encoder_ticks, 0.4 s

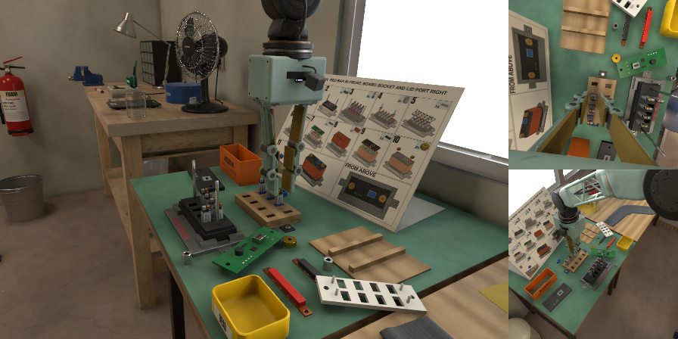R joints 12 58 71 0 51 -102, 974 -208 74, 0 0 -100, -100 0 0, 25. Torso joints 155. Camera 620 -736 325, 46 82 -34, 88 -48 2
2189,2705,2857,2046,2632,886,25,155

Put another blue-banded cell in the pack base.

2189,2705,2858,2046,2631,886,8,155
